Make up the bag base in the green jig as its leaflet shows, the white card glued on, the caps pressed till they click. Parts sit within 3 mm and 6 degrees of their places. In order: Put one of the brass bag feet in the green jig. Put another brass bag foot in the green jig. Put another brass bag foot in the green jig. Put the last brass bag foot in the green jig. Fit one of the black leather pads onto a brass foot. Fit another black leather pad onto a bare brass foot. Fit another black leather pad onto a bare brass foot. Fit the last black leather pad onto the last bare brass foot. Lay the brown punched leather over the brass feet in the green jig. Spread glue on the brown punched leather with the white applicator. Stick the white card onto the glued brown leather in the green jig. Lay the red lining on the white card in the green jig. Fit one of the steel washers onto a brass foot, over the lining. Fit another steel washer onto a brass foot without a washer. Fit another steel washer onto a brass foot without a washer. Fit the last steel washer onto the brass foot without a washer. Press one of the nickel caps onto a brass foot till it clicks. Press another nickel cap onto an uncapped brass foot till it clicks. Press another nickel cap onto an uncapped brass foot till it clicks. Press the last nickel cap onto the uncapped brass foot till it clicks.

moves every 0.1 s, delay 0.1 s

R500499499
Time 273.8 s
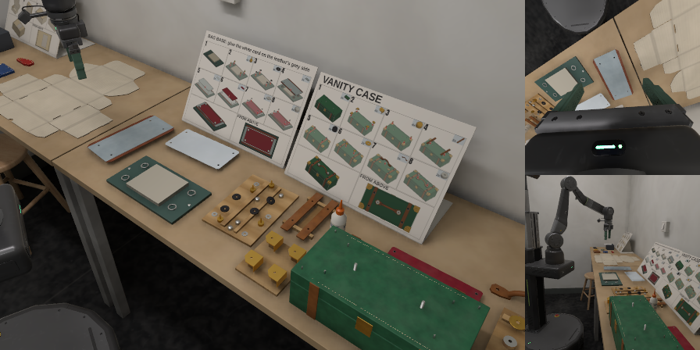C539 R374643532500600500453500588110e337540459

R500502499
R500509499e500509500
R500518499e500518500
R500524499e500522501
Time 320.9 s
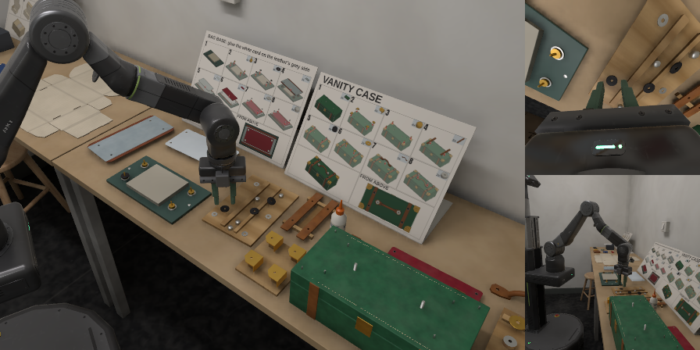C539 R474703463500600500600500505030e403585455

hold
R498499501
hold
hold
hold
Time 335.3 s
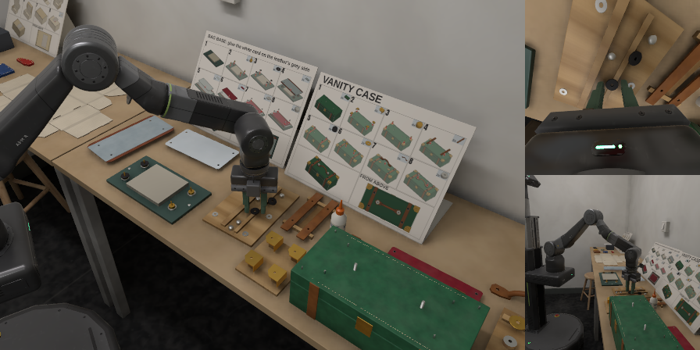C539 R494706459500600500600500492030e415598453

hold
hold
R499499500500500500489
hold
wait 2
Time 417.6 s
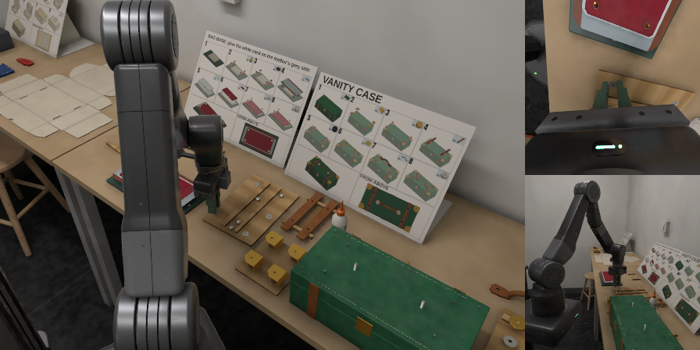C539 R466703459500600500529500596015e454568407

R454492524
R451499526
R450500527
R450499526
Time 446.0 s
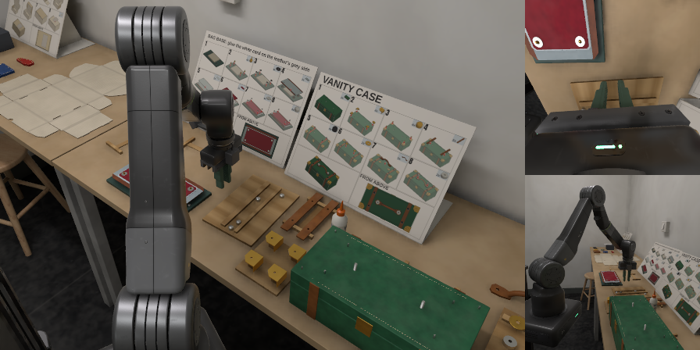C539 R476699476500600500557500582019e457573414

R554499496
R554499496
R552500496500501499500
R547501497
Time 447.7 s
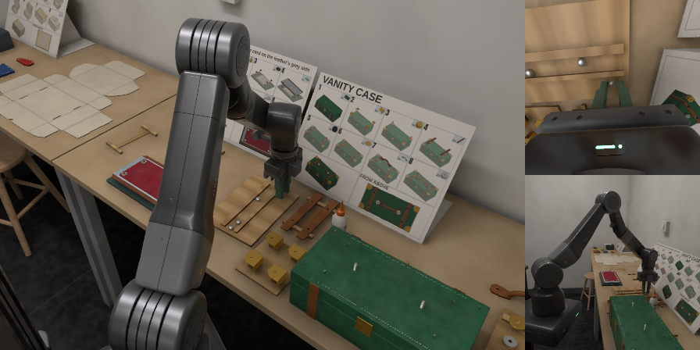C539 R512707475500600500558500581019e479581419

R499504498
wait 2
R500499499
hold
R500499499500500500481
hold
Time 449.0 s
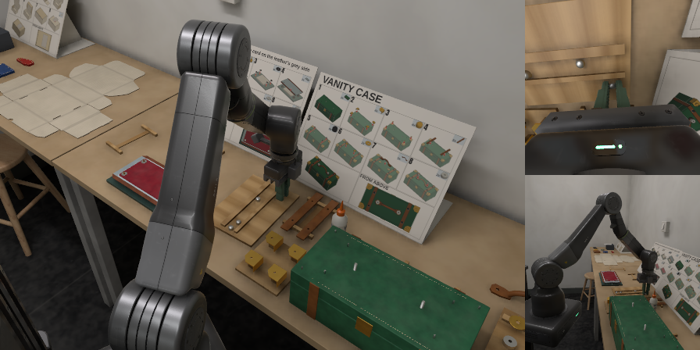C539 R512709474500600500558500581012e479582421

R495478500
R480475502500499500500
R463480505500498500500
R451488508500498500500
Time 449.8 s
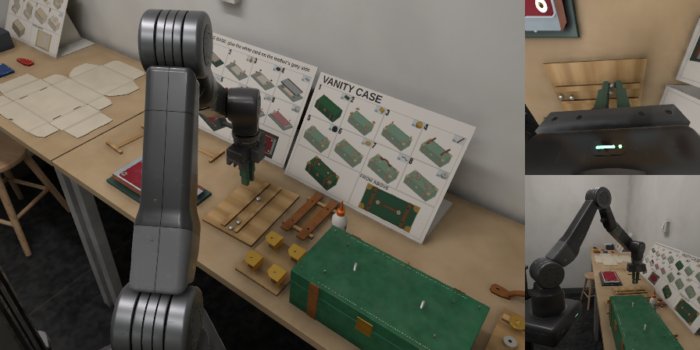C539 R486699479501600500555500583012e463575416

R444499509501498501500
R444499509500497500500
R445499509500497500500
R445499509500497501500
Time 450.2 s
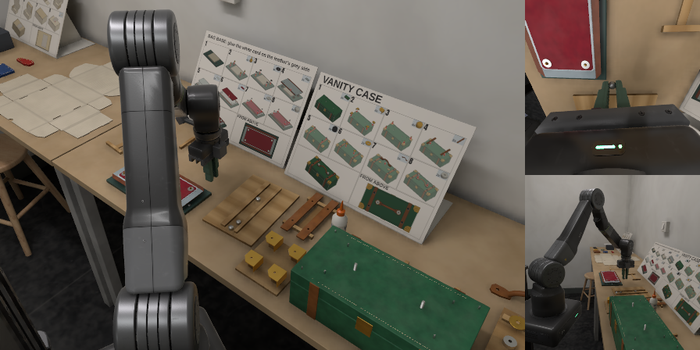C539 R462699483501600500552500585012e451576417

R445499508500498501500
R445499509500498501500
R445500509500497500500
R445500509500497500500
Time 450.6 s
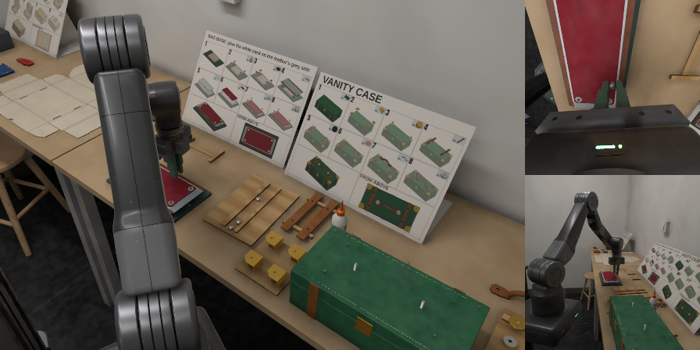C539 R437699488500600500549500587012e439579418

R445499509501497501500
R447499508501498501500
R451500507500498501500
R464504506500498500500
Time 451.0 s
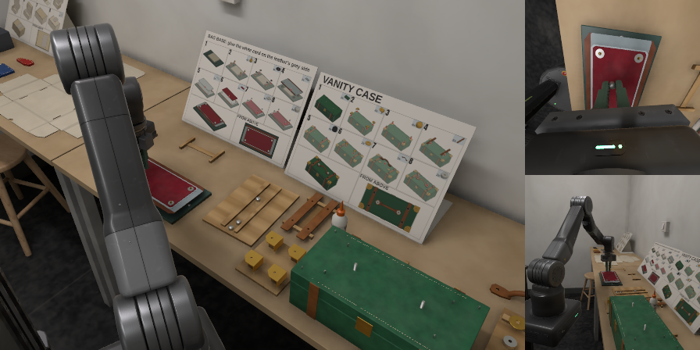C539 R414699492500600500545500589012e427584419

R478507504
R491505501
R498502500
hold
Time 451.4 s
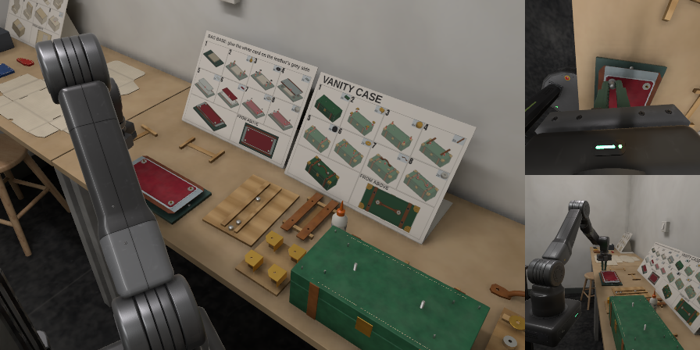C539 R402701494501600500544500590012e421588421

R501499499
R501499499
R501500499
R501502500500500501500
R501503500
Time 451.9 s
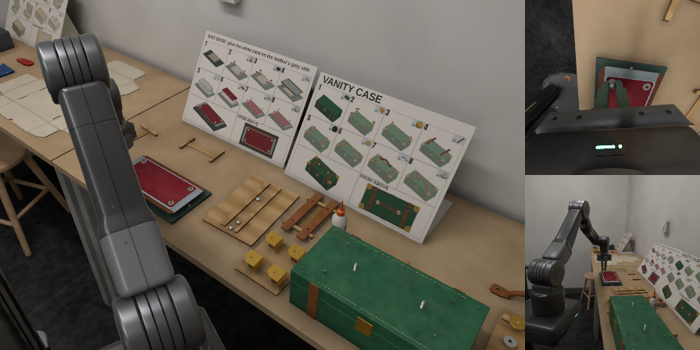C539 R402701494500600500544500590012e421588421

R501504499
R500505499
R500505499
R501505500
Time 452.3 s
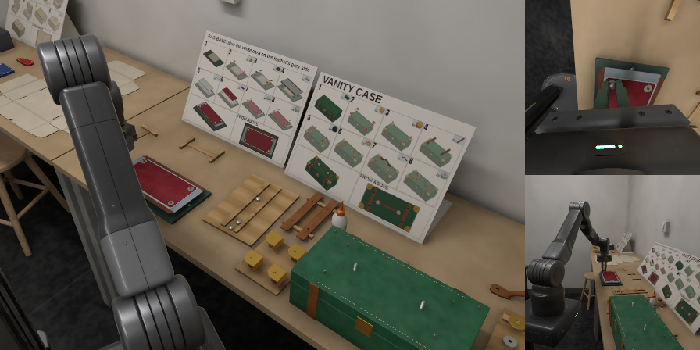C539 R402703494500600500544500590012e421589422

hold
hold
R501500500
hold
hold
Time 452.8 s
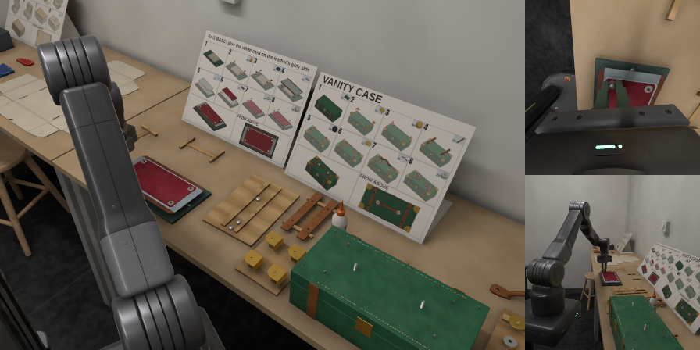C539 R402703494500600500544500590012e421589422

hold
R501499499
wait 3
R501499500500500500514
R501499500500500500507
hold
hold
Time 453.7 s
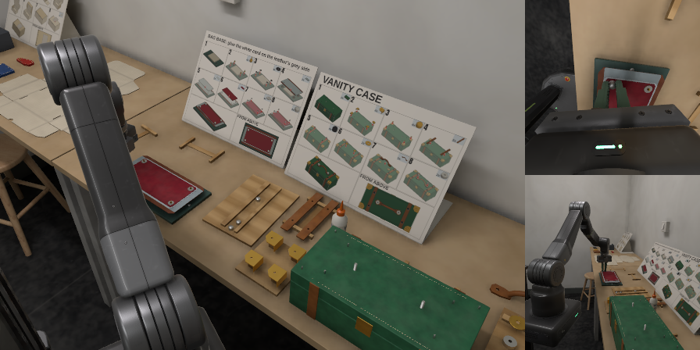C539 R403703494500600500544500590012e421589422

hold
R500500499
R501499499
R504492498
R510486496
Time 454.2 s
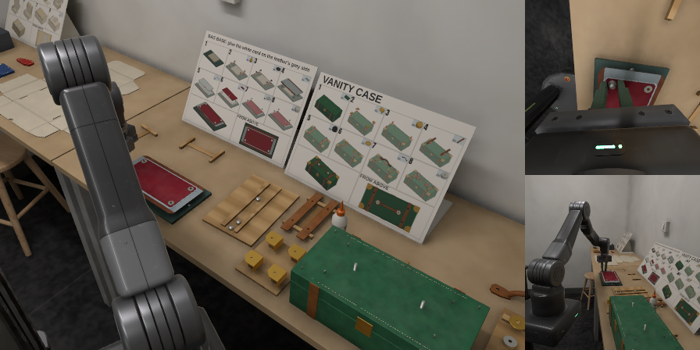C539 R403703494500600500544500590019e421589422

R525487493500501500500
R541493490500502500500
R551497488500503500500
R553499486500503500500
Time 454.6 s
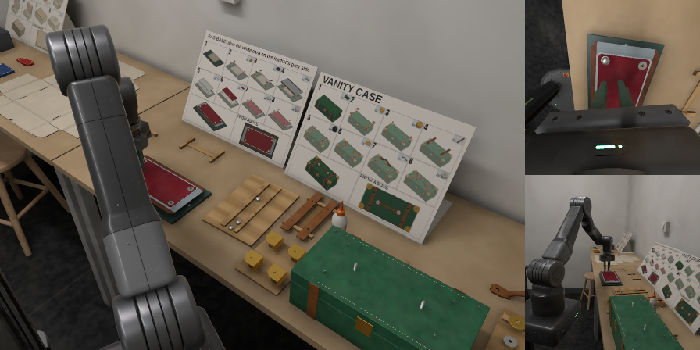C539 R415699491500600500545500589019e427583419

R553499486500503500500
R553499486500503500500
R553500487500503499500
R553500487500503499500
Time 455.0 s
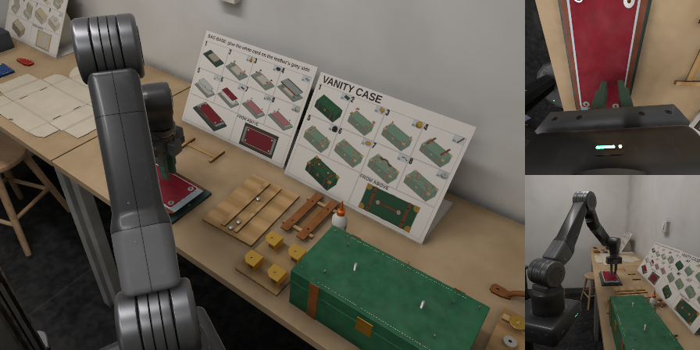C539 R438699485499600500550500587019e438578417

R553499486500503500500
R553499486500503500500
R553499486500503499500
R553499486500502499500
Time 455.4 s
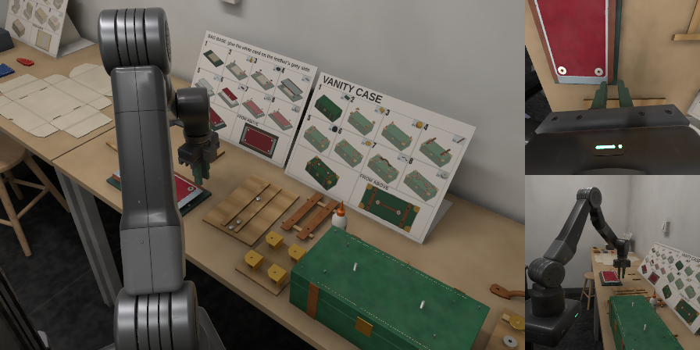C539 R461699479499600500553500585019e450574415

R553499486500502500500
R553500487499503500500
R551500487500503499500
R546501488500503499500
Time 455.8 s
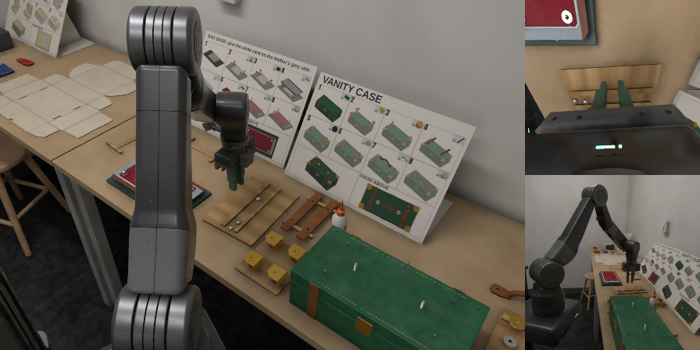C539 R484699474499600500557501582019e462573413

R532507491
R517513495
R506510497
hold
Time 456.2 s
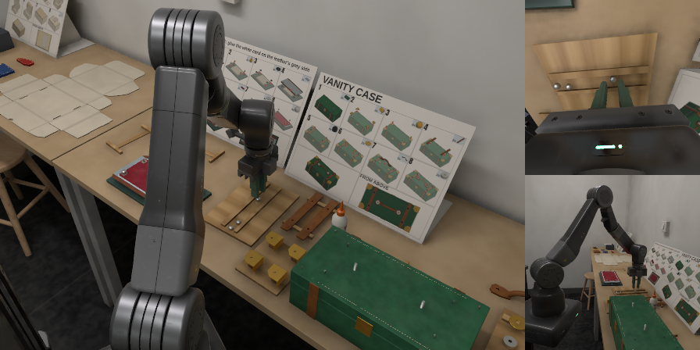C539 R496703471500600500558501581019e469575414

R500499499
hold
R500500499
R500504499
R500509499
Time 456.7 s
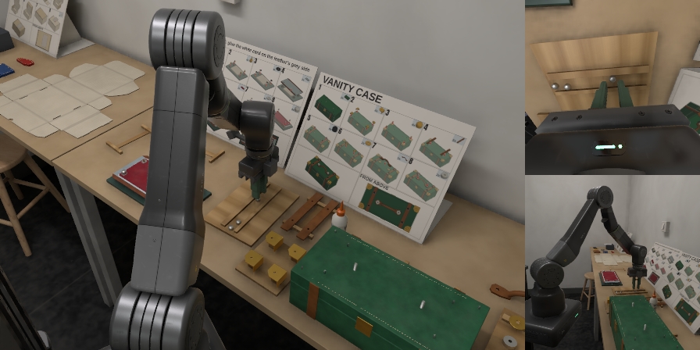C539 R496703471500600500558500581019e470575415

R500511499500501500500
R500510499
R500506499
R500504499
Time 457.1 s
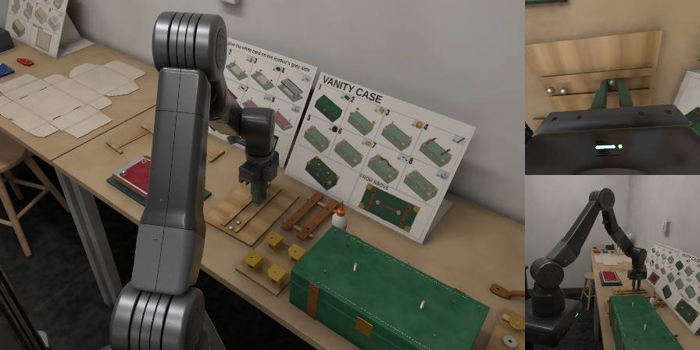C539 R496707471500600500559500581019e470577418

hold
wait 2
R500499499500500500481
hold
hold
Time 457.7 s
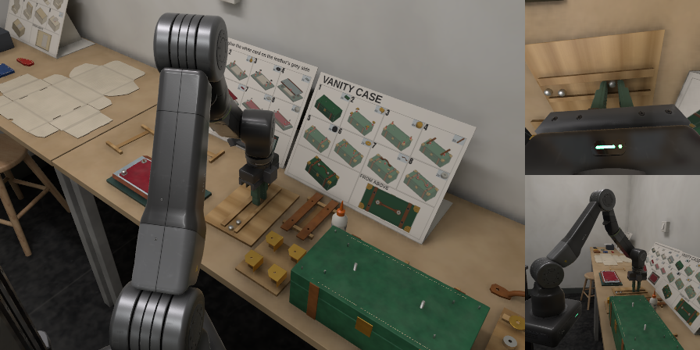C539 R496708471500600500559500581019e470578418

hold
hold
hold
R499494499
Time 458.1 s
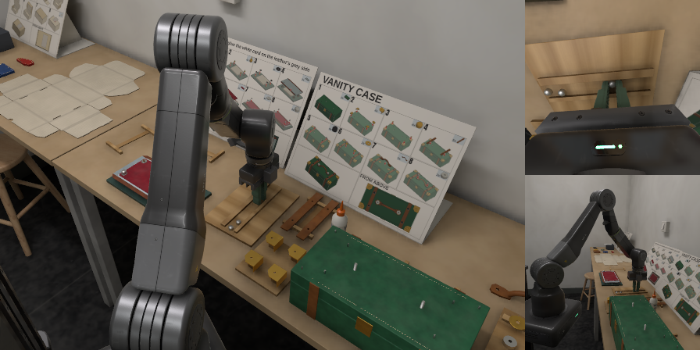C539 R496708471500600500559500581012e470578418

R499484499
R491478503501499500500
R478477509501498500500
R464483515500498500500
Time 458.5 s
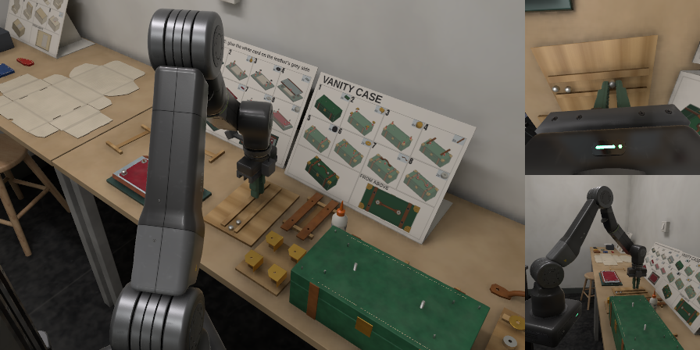C539 R494702472500600500558500581012e469575415

R456491518500498500500
R453497519500497500500
R453499520500497500500
R452500520500497501500
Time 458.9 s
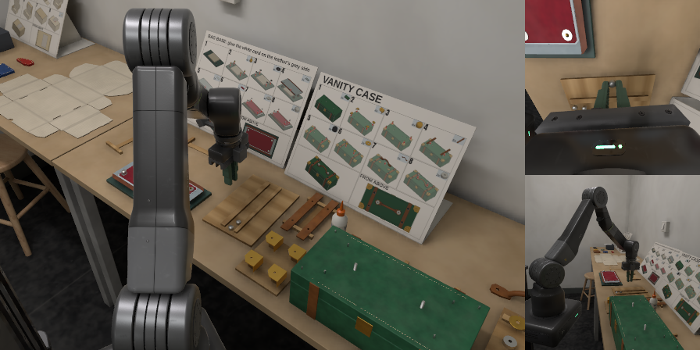C539 R475699480501600500555500583012e459575416

R452500520500497501500
R453499520500497500500
R453499520501497500500
R452499520501497501500
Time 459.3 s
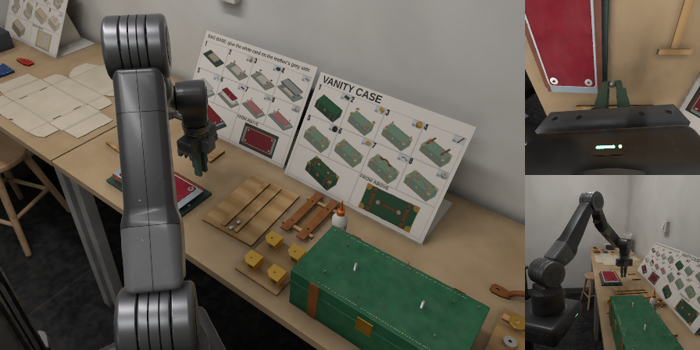C539 R454699490501600500551500586012e449578420

R452499521500497501500
R453500520500497500500
R453500520500497500500
R454499520
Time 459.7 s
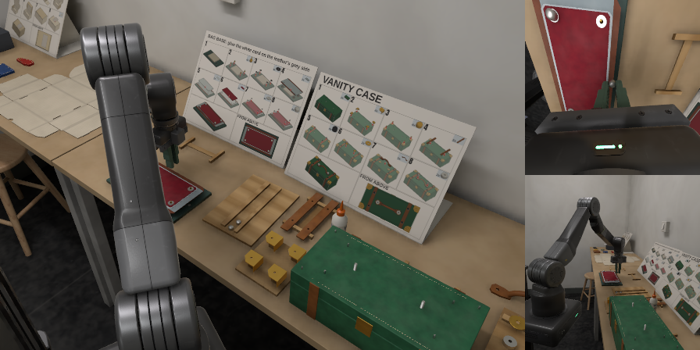C539 R434699499501600500547500588012e438584424

R456499519500498501500
R464502515501497501500
R476506509
R488506505
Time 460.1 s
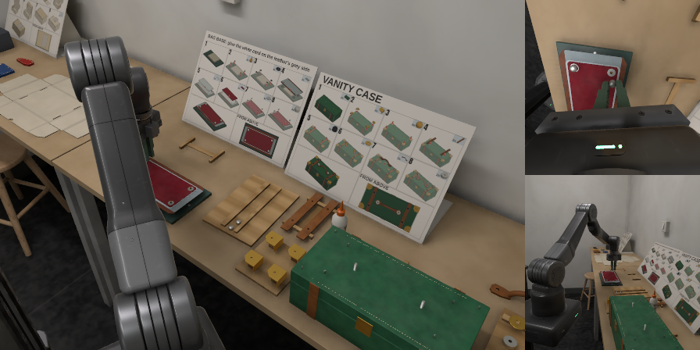C539 R416700506500600500544500590012e429592428

R496503502
hold
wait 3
R500500499
R500501499
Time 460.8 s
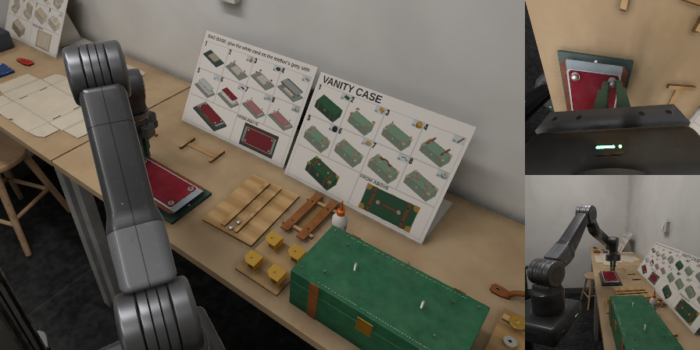C539 R414701507500600500544500590012e427594429

R500502499
R500504500
R500505500
R501505499
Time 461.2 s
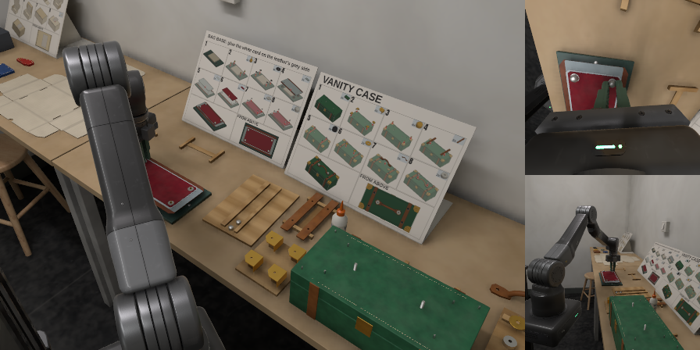C539 R414702507500600500544500590012e427594429

R501505499
R501504499
R500504499
hold
hold
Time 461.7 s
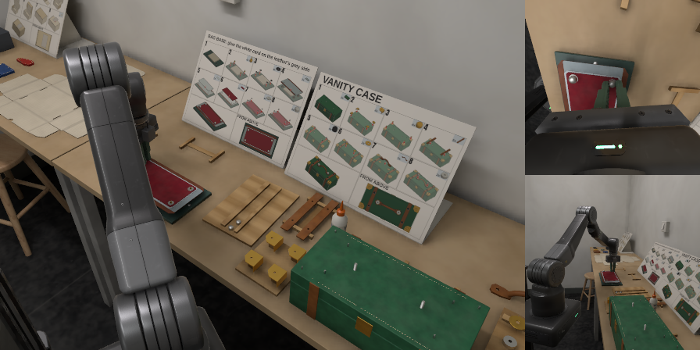C539 R414703507500600500544500590012e427595430

R500500500
hold
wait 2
R501499499
hold
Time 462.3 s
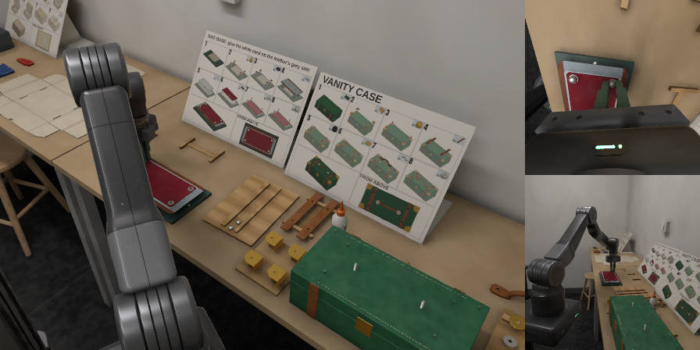C539 R414703507500600500544500590012e426595430

hold
hold
R500499499500500500514
R500499499500500500505
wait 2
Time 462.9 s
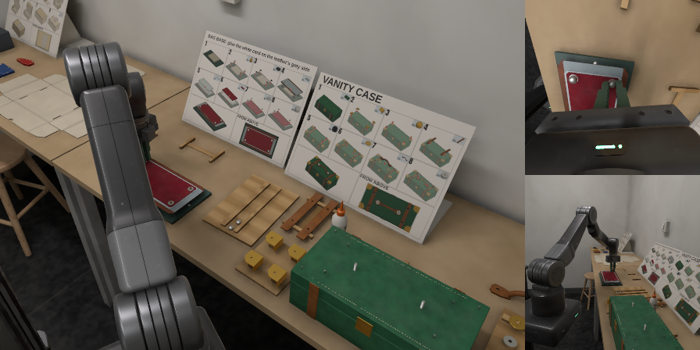C539 R414703507500600500544500590016e427595429

hold
hold
hold
R503494497
R506487494
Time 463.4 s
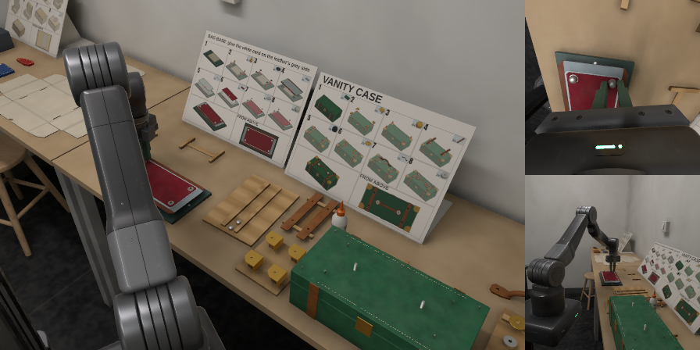C539 R414703507500600500544500590017e427595429

R517486484500502500500
R530491471500504500500
R538496463500506500500
R541498461500506500500
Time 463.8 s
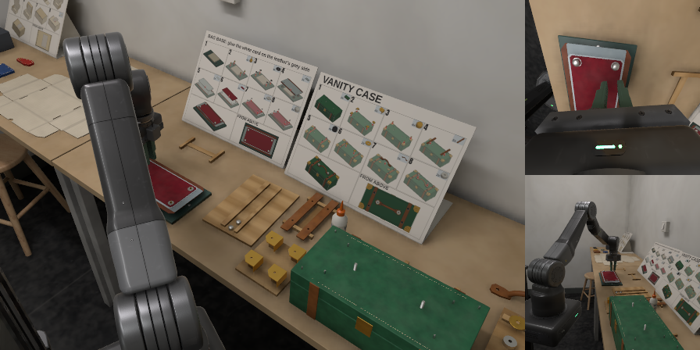C539 R421699501500600500547500588017e431587424

R541500461499506500500
R541500460499506500500
R541499460500506499500
R541499460500506499500
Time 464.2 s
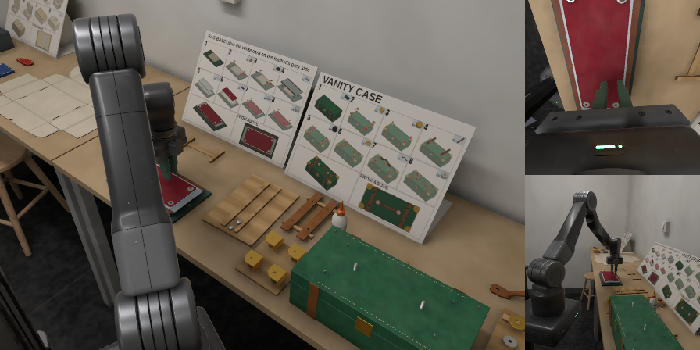C539 R439699484499600500555500584017e440577416

R541499460500506500500
R542500460500506500500
R542499460500506500500
R541499460499506500500
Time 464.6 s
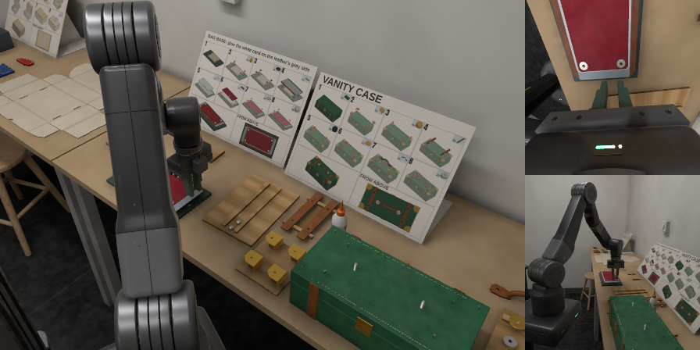C539 R456699467500600501562500578017e449569407

R540500461499506499500
R538500463500505499500
R529505471500504500500
R517512482
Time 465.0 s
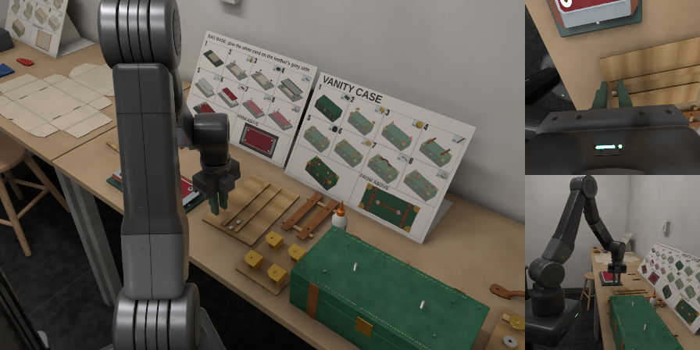C539 R474699450500600500569500573017e458564399

R508512492499501499500
hold
hold
R500505499
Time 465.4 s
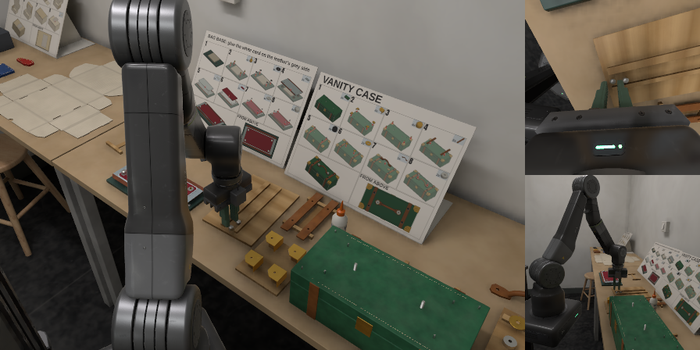C539 R478703445500600500570500571017e460565401

R501510499
R501511500
R500510500501500500500
R500507499
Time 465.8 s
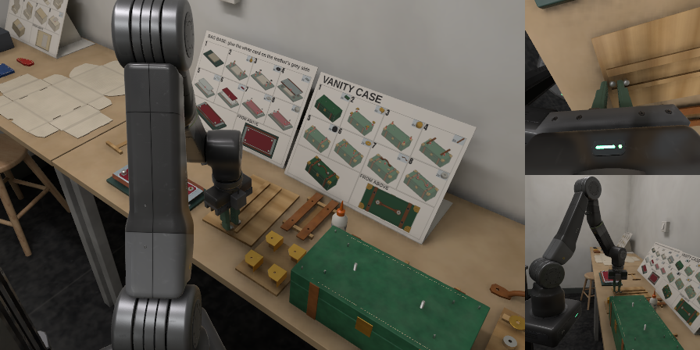C539 R479706445500600500570500571017e460567404

R500504499
hold
hold
hold
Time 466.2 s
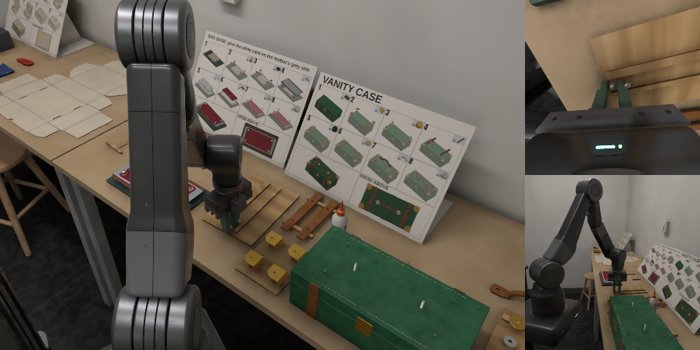C539 R478708445500600500570500571017e460568406

R500499499500500500483
hold
hold
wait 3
R500495499
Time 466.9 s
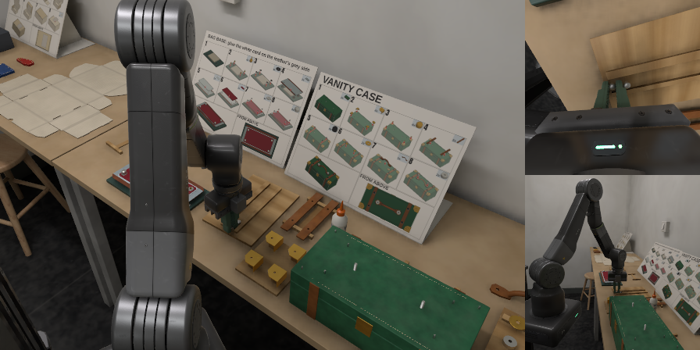C539 R478708445500600500570500571012e460568406

R500485500
R492478503500499500500
R479477509500498500500
R466483515500496500500
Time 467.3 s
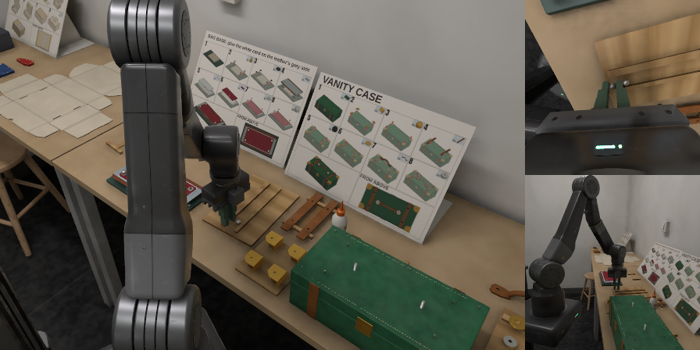C539 R476702447500600500570500572012e459565401

R458492519500494500500
R455498520500494501500
R454500521500494501500
R455500521500494501500
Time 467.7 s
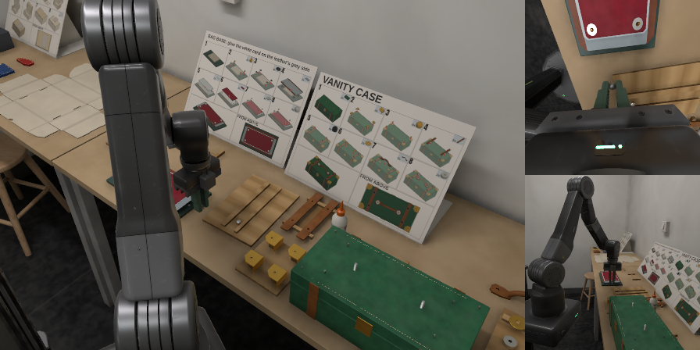C539 R458699455500600500564500577012e451565401

R457500519500494500500
R465502516500496500500
R477506510501497501500
R489506505
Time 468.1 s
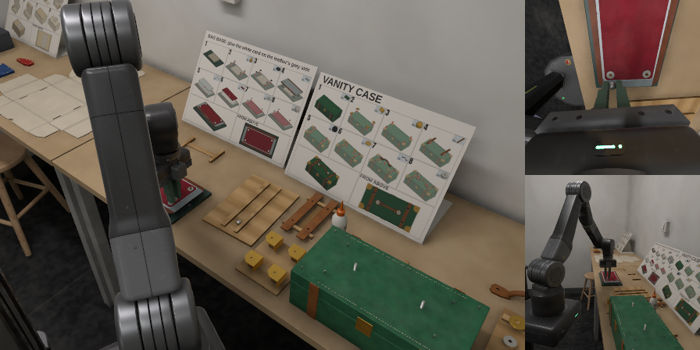C539 R441700463501600499558500582012e442568405

R497503502
hold
hold
hold
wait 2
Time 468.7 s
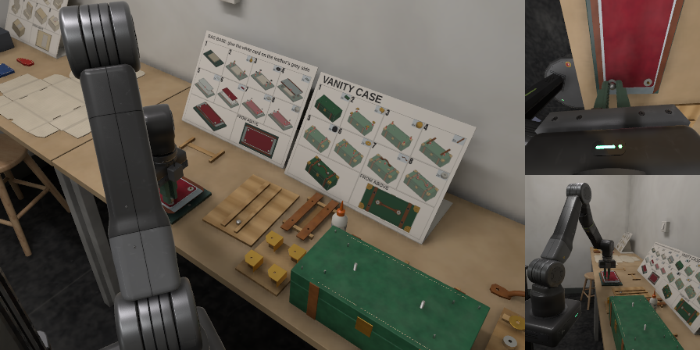C539 R439701464500600500557500582012e440570406

R500500499
R500501499
R500503499
R501505499
R501505499
R501505500
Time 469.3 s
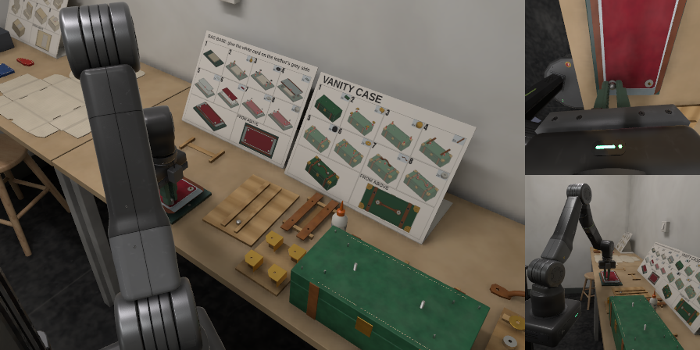C539 R439702464500600500557500582012e440570407

R500505499
R501505499
R501500500
hold
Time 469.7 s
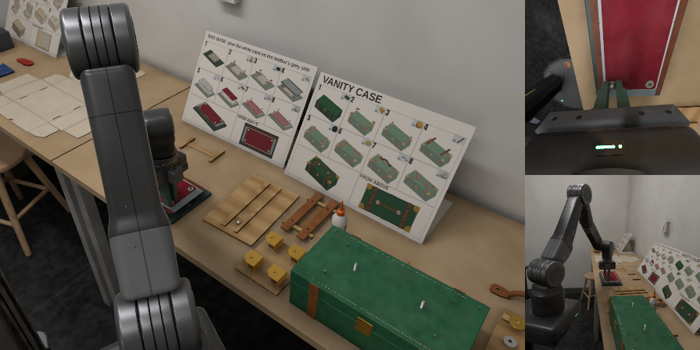C539 R439703464500600501557500582012e439571408

hold
R500500499
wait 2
R501500499500500500514
R501500499499500500507
